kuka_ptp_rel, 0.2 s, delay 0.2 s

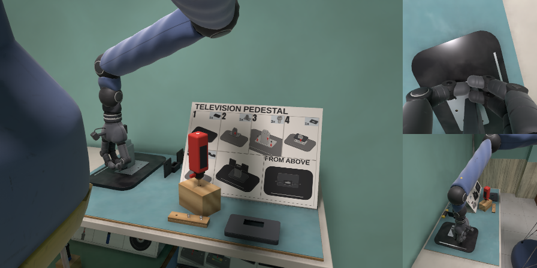R joints 84 7 -108 74 -69 -2 103, 823 96 861, 2 2 -100, 58 81 3, 0, tips 0 -12 159, 15 5 159, -15 8 160. Torso joints 830. Base. Camera -116 -339 1290, 95 13 -29, 13 -99 -1

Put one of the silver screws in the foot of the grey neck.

PTP_REL {A1 -0.08, A2 -0.10, A3 -0.02, A4 -0.14, A5 0.04, A6 -0.03, A7 -0.03}
